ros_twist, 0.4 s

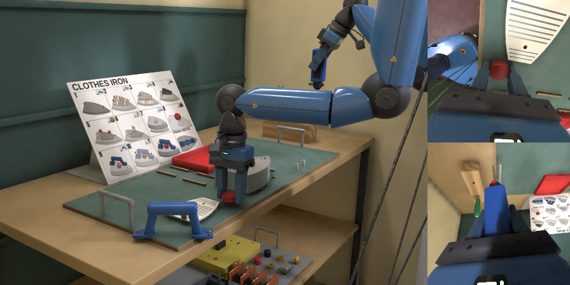R 463 -280 289, 50 8 -86, -17 99 0, 46. L 393 318 34, 0 0 -100, 100 0 0, 41. Base. Camera -165 1154 427, 57 -78 -26, -81 -59 1

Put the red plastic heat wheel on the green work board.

right_twist: {linear: {x: 0.000, y: 0.000, z: 0.000}, angular: {x: 0.00, y: 0.00, z: 0.00}}
right_gripper: {position: 0.036}
left_twist: {linear: {x: -0.001, y: -0.001, z: -0.022}, angular: {x: 0.00, y: 0.00, z: 0.00}}
left_gripper: {position: 0.031}
cmd_vel: {linear: {x: 0.000, y: 0.000}, angular: {z: 0.000}}
